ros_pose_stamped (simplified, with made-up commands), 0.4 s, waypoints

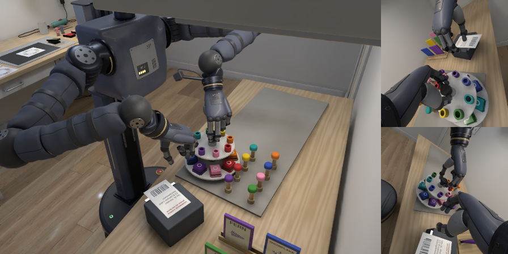R 444 -246 949, 0 0 -100, 38 93 0, 32, tips 15 23 124, 24 70 125, 7 71 125, -10 40 66, -21 39 59. L 459 -92 935, 1 0 -100, -68 74 0, 24, tips 16 -26 124, 24 -65 125, 6 -65 125, -10 -42 56, -22 -42 51. Base. Camera 838 -716 1479, -49 66 -58, 82 57 -4
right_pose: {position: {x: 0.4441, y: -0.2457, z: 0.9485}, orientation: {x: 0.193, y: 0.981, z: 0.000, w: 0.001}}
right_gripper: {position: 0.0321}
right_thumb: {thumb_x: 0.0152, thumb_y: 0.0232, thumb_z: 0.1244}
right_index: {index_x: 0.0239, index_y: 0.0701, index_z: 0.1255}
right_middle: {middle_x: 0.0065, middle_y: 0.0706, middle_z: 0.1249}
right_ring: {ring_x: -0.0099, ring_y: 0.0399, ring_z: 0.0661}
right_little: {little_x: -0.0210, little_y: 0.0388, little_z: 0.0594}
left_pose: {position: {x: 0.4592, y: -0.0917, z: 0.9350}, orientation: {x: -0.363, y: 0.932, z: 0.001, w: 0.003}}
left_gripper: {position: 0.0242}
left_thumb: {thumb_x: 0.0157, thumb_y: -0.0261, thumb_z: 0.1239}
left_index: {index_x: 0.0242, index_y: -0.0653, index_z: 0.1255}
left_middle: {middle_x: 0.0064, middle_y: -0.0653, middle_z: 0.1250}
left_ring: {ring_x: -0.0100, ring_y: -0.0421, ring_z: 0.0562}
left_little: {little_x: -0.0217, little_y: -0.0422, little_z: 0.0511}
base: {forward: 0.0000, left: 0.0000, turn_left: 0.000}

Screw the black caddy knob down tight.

right_pose: {position: {x: 0.4438, y: -0.2453, z: 0.9486}, orientation: {x: 0.193, y: 0.981, z: -0.001, w: 0.001}}
right_gripper: {position: 0.0323}
right_thumb: {thumb_x: 0.0152, thumb_y: 0.0228, thumb_z: 0.1246}
right_index: {index_x: 0.0239, index_y: 0.0702, index_z: 0.1255}
right_middle: {middle_x: 0.0066, middle_y: 0.0713, middle_z: 0.1256}
right_ring: {ring_x: -0.0100, ring_y: 0.0398, ring_z: 0.0661}
right_little: {little_x: -0.0208, little_y: 0.0387, little_z: 0.0593}
left_pose: {position: {x: 0.4590, y: -0.0911, z: 0.9359}, orientation: {x: -0.144, y: 0.990, z: 0.000, w: -0.001}}
left_gripper: {position: 0.0095}
left_thumb: {thumb_x: 0.0168, thumb_y: -0.0458, thumb_z: 0.1182}
left_index: {index_x: 0.0223, index_y: -0.0550, index_z: 0.1221}
left_middle: {middle_x: 0.0060, middle_y: -0.0555, middle_z: 0.1212}
left_ring: {ring_x: -0.0105, ring_y: -0.0416, ring_z: 0.0568}
left_little: {little_x: -0.0212, little_y: -0.0417, little_z: 0.0514}
